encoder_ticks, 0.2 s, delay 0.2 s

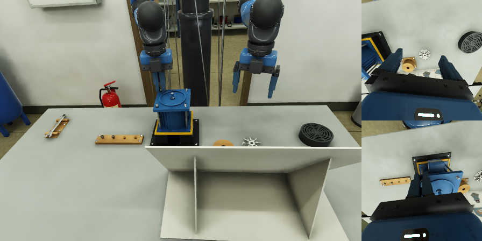R joints -15 -1 106 0 -105 13, 413 -124 164, 0 0 -100, -4 100 0, 9. L joints -7 5 101 0 -105 -13, 459 171 169, 0 0 -100, 34 94 0, 94. Torso joints 840. Camera 1042 -4 525, -78 -7 -63, -5 100 -6
1875,2034,3257,2051,854,2194,9,1972,2100,3192,2049,852,1900,94,840

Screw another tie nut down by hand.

1867,2039,3253,2046,850,2458,7,1971,2100,3191,2048,852,1900,94,840
